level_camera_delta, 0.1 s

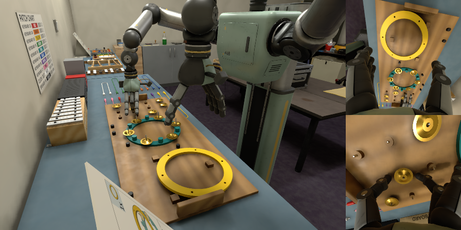R -193 390 908, 0 100 -3, 9 -3 -100, 54, tips 0 -36 145, 23 102 129, 0 35 147, -23 98 133. L 57 226 478, 0 100 0, -90 0 -43, 126, tips 0 76 145, 23 -74 147, 0 -74 147, -23 -74 147. Base. Camera 1239, 0 43 90, 100 0 0

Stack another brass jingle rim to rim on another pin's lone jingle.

R501500499500500500501i500500500m500501500r500504496 L500500500 B500500500
